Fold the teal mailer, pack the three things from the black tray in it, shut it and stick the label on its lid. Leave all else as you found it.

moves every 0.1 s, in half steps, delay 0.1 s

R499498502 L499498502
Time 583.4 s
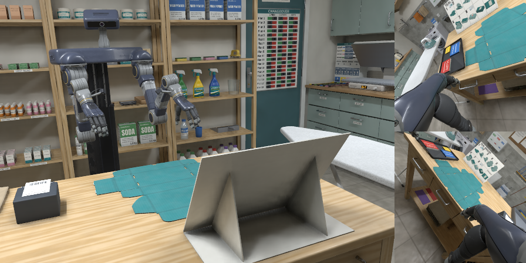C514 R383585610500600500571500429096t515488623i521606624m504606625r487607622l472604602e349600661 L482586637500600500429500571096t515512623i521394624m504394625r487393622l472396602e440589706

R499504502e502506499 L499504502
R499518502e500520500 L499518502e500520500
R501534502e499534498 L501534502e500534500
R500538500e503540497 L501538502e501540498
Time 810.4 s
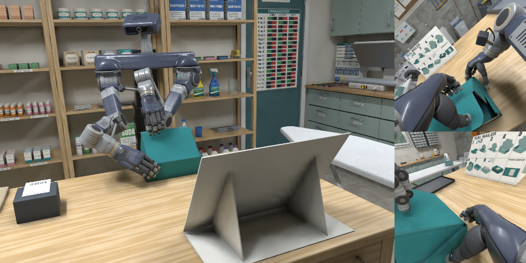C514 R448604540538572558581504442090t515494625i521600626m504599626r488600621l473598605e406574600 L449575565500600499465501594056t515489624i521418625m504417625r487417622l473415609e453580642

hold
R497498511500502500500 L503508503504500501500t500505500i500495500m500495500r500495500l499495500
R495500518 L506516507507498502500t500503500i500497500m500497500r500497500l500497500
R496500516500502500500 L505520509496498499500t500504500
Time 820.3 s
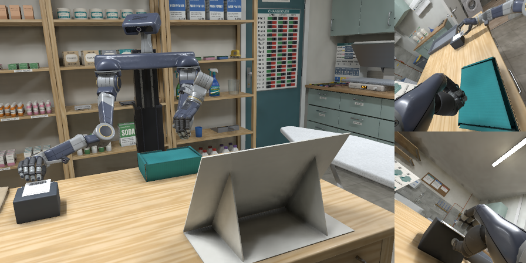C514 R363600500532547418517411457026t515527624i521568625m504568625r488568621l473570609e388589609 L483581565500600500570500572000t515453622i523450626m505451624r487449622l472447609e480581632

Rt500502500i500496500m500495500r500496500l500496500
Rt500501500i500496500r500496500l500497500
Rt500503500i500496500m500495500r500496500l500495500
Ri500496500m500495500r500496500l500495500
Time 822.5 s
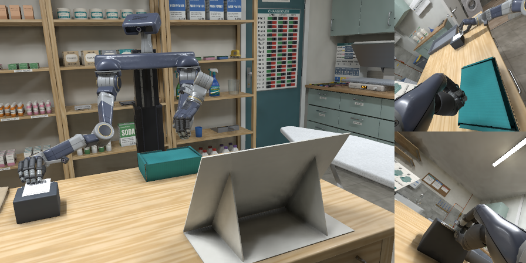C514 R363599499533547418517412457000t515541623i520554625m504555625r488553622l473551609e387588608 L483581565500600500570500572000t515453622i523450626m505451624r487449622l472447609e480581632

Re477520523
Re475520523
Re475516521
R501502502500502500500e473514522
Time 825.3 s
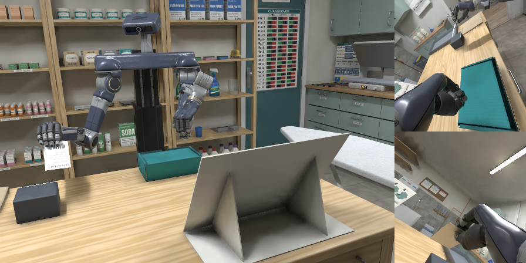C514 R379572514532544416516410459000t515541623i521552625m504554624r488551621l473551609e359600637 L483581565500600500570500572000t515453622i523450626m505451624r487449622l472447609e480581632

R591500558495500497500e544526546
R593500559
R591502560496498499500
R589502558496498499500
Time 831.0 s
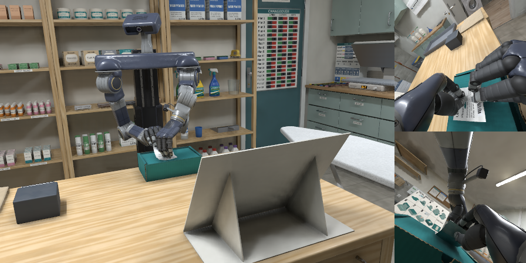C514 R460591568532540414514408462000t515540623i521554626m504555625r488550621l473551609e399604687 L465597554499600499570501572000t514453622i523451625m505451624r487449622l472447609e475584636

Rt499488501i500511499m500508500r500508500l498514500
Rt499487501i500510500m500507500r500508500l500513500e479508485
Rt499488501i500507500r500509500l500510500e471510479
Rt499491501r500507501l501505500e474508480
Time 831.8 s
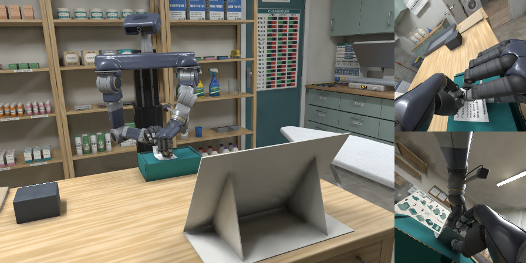C514 R460591568532541414514409462028t515522625i521566625m504565625r488565622l473568609e390607680 L465597554499600499570502572000t514453622i523451625m505451624r487449622l472447609e475584636

Ri500502500m500502500r500503500l500502500e480504481
R496496509
R493494519502500501500t500502500
R487490528504500501500t500505500
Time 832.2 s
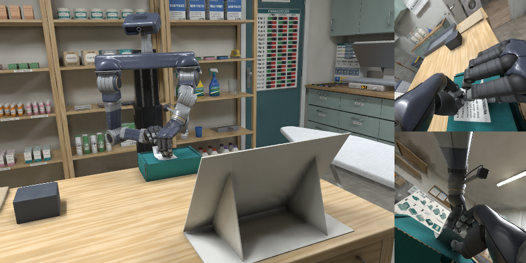C514 R460591568532541415514409462032t515520624i521567625m504566625r488567622l473569609e386608677 L465597554499600499570501572000t514453622i523451625m505451624r487449622l472447609e475584636

R486488539504500501500t499508499
R482480555505500503500t499510499
R477470567507500502500t499512498
R476456577509500502500t500514498
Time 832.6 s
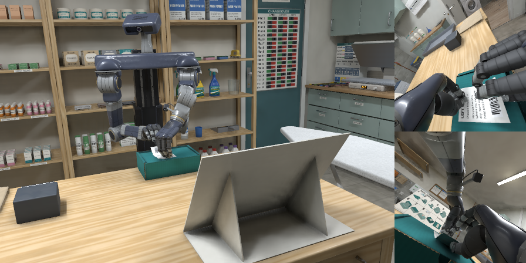C514 R457590575531544416516410459035t515517625i521567625m504567625r488568622l473570609e387605687 L465597555499600499570501571000t514453622i523453624m505451624r487449622l472447609e474584636

R476446579509498504500t500513498e525438605
R484460554t500509498e518450574
R495486518504500501500t500504499e509480526 Lt505477488i497512494
Rt500501500e503496503
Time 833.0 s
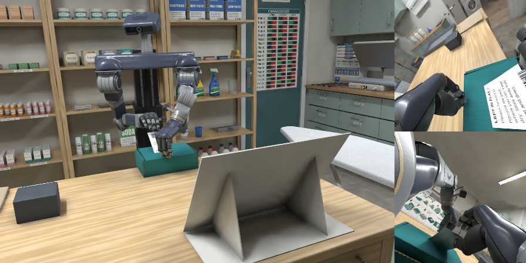C514 R452581590531549418517413454021t515531623i521567625m504567625r488568622l473570609e390594707 L465597555499600499570501571000t514452622i523453624m504451625r487449622l472447609e474584636

R501502498500500500500t500498500
Rt500496501
R501500498t500496501
Rt500496501
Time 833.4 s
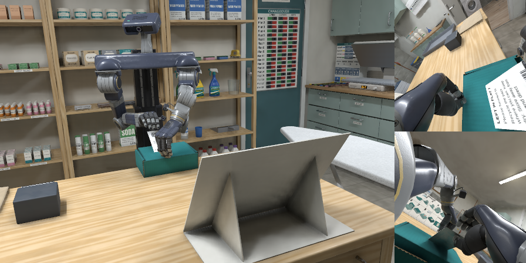C514 R452581590531550419517413454021t515531623i521567625m504567625r488568622l473570609e390594707 L464597555499600499570501571000t512452622i520454624m504449625r487449622l472447609e474584636

Rt500496501
hold
Rt500497500
Rt500498500
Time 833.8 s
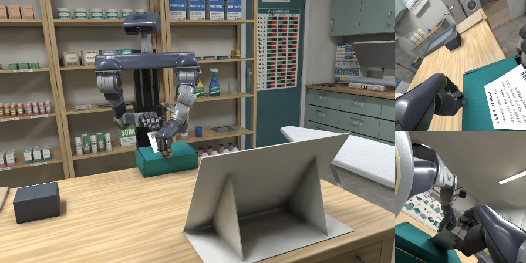C514 R452581590531550419517413453026t515526624i521567625m504567625r488568622l473570609e390594707 L464597555499600499570501571000t512452622i520454624m504449625r487449622l472447609e474584636

hold
hold
R502506499i500498500m500498500r500497500l500498500
R501510498500498500500i500491500m500492500r500494500l500491500
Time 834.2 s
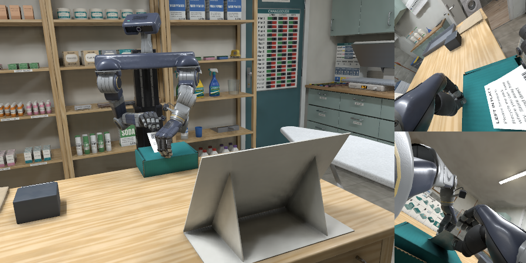C514 R452581590531550419517413453028t515525624i521567625m504567625r488568622l473570609e390594707 L464597555499600499570501571000t512452622i520454624m504449625r487449622l472447609e474584636

R499510496t501503500i500499500m500501500l500495500
R499512498t501507499i500499499m500501500
R500510500t501512497i500500498m500502499
R500506500t501513496i500497498
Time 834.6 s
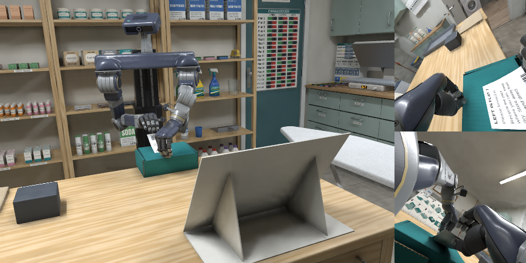C514 R452583589532550419518413454023t515527624i521564625m504565625r488563622l473564609e387595705 L464597555499600499570501571000t512452622i520454624m504449625r487449622l472447609e474584636

R500504500t501509497
Rt500506499i499497500m500497500r500498500l500498500
Rt500503500
Ri500498500
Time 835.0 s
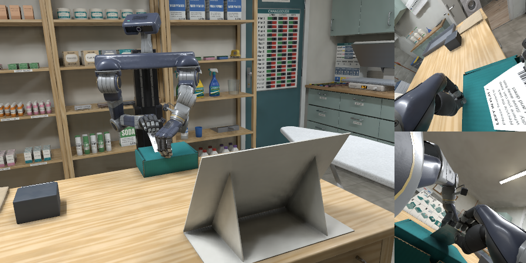C514 R452584590532550419518413454008t516539621i521561623m504564624r488562622l473564609e385596705 L464597555499600499570501571000t512452622i520454624m504449625r487449622l472447609e474584636

Rt500502500i500497500m500498500r500498500l500498500
Rt500503500i500497500m500498500r499498500l500497500
Ri500497500m500498500r499498500
Rt500503500i500497500m500497500r500497500l500497500
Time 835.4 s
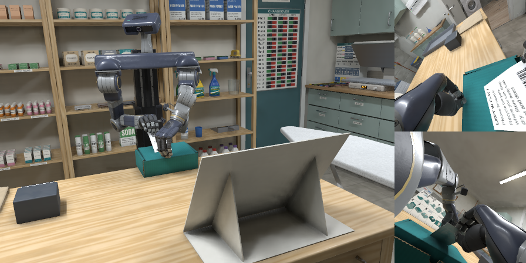C514 R452584590532550419518413454002t516542621i521558624m504561624r488559622l473561609e386596705 L464597555499600499570501571000t512452622i520454624m504449625r487449622l472447609e474584636

R501502498t500503499i500497499r500497500l500497500
R501504498t500503499i500497499m500497499r500497500
Rt500504499i500496499m500497499r500497499l500498500
hold
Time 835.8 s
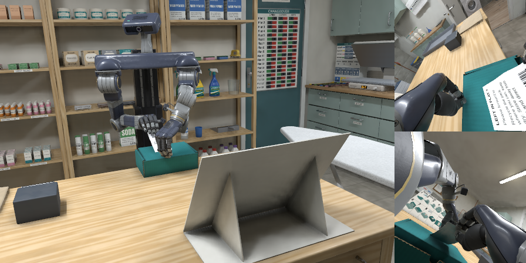C514 R452584590531550419518413454000t516544621i521556624m504558624r487556622l473558609e385596704 L464597555499600499570501571000t512452622i520454624m504449625r487449622l472447609e474584636

hold
Rt500505498i500496499m501498500r500499500l500499500
R505494495498500501500l500498500 L509508502501498498500
R509480489493498498500i500495499 L511484503
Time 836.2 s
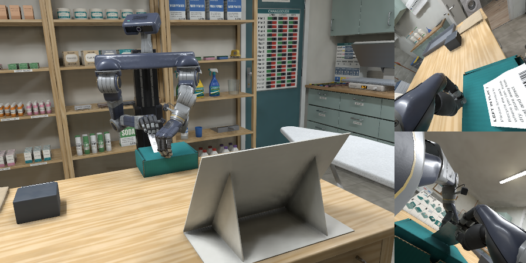C514 R452584590531550419518413454000t516544621i521556624m504557624r487554621l473557609e385596704 L464597555499600499570501571000t512452622i520454624m504449625r487449622l472447609e474584636

R508470485488498495500r500499500 L524470510500498500500e498492492
R507466488488500495500 L544468525
R503474495491500496500t501506498m500498500r500499500 L558478538
R502486499 L563484541
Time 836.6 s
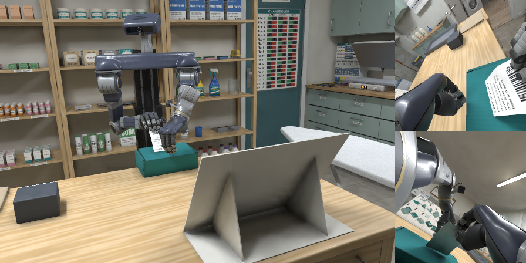C514 R453579586533543416516410460000t516544621i521555624m505557624r487553621l473555609e386599699 L470593557499600500569501572000t512452622i519452625m504449625r487449622l472447609e475584635

L547490543
Rt501507498i499495498m500498499r500499500l500499500 L520498549
L498504554
L491504557
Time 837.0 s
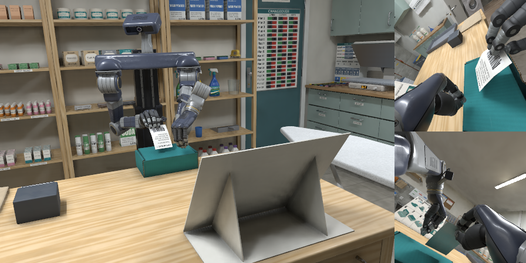C514 R454577586534541415515409461000t516544622i521555625m505557625r487553621l473555609e385600698 L480591567499600499569501572000t512452622i519452625m504449625r487449622l472447609e478587638

Ri500494498m500497499 L492510546
L497524528
Rt501507497l500499500 L499538513502500499500
Rr500499500 L499544504
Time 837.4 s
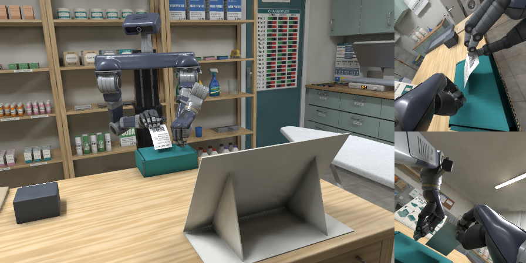C514 R454577586534541415515409462000t516544622i521555625m504556625r487552621l473554609e385600698 L478594576500600499569501572000t512452622i519452625m504449625r487449622l472447609e477593645

L499536502
hold
L501524502i500514493
hold
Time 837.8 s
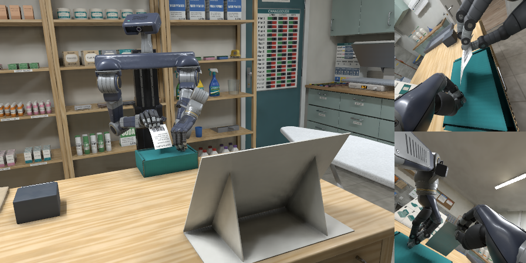C514 R454577586534541415515409462000t517544622i521555625m504556625r487551621l473553609e385600698 L478598576499600498569502573000t512452622i519452624m504450624r487449622l472447609e478595648

hold
R506504478 L501524504
R513508457498502501500
R515514448
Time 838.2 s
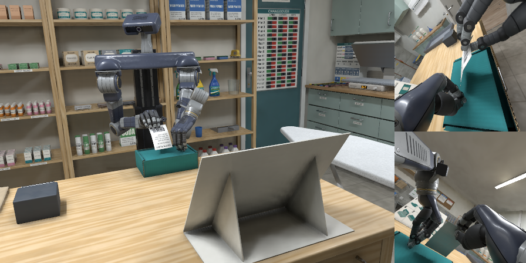C514 R454577584534541415515409462000t517544622i521555625m504556625r487551621l473553609e387601697 L478598576499600498569502573000t512452622i520453624m504450624r487449622l472447609e478595647

R514522453
R507526473
R501524496499500498500
R495524514495500497500
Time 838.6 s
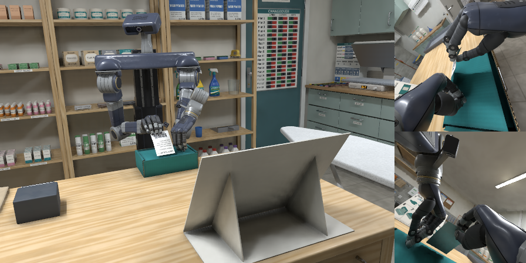C514 R457582575533541415515409462000t517544622i521555625m504556625r487551621l473553609e388605687 L478598576499600498569502573000t512452622i520453624m504451624r487449622l472447609e478595647

R493526521493502498500
R493528521t501508497
R494530516498500499500i499493498m500498500
R495526512
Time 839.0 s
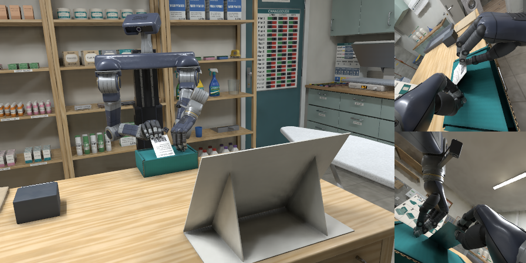C514 R455587579533537413513407465000t517544622i521555625m504556625r487551621l473553609e382605687 L478598576499600498569502573000t512452622i520453624m504451624r487449622l472447609e478595647

R494522508502500501500
R495518505505500503500
R499512504507500502500
R501506502
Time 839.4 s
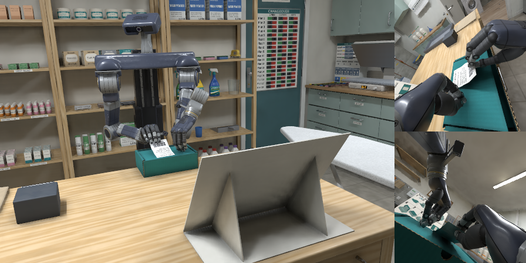C514 R454592581533538414514407465000t516544622i520554625m504556626r487551621l473553609e379604689 L478598576499600498569502573000t512452622i520453624m504451624r487449622l472447609e478595647

R500502500
hold
hold
L501500502504500499500
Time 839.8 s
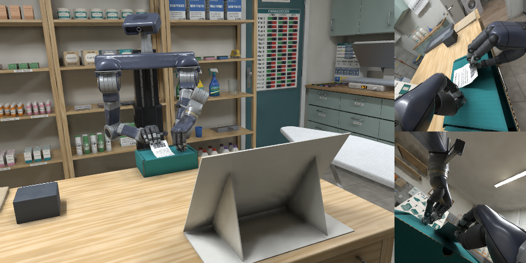C514 R454593581533540414514408463000t516544622i520554625m504556626r487551621l473553609e380603690 L478598576499600498569502573000t512452622i520453624m504451624r487449622l472447609e478595647

L495476497504498499500
L472464474e481472470
L448466454
L431484455
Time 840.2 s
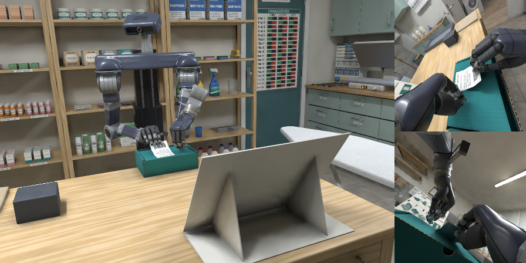C514 R455593580533540414514408462000t516544622i520554625m504556626r487551621l473553609e380603690 L476594573500600500568500573000t512451622i520452624m504449625r487449622l472447609e476592644

L430504463
L455520479
L484530496
L497532503
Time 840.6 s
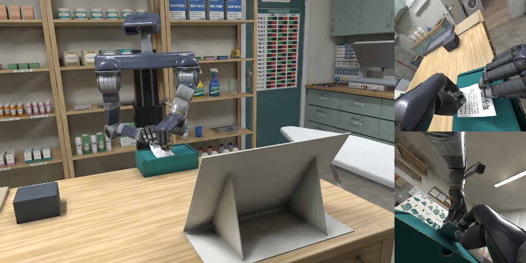C514 R454593581533540414514408463000t516544622i520554625m504556626r487551621l473553609e380603690 L463594565500600501568500573000t512451622i520452624m504449625r487449622l472447609e472588641

L501528504
L503526503
Rt501507498i500495498l500499500 L503530503
R501494498t500502499i500498499m500499499l500499500 L505530503
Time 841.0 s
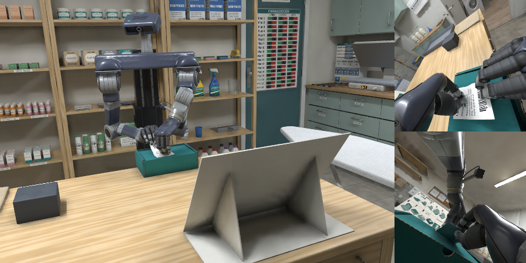C514 R454593581533540414514408463000t516544622i520554625m504556626r487551621l473553609e380603690 L462598565499600498568502573000t512452622i520453624m504450624r487449622l472447609e472590643

R503488495502500501500t500499500i500501500m500501500r500501500l500501500 L505530503
R502486493t500498500i500502500m500502500r500502500l500503500
R500488494504500501500t500497500i500504500m500504500r500504500l500505500 Li499513494
R500492494t500496500i500505500m500505500r500505500l500505500
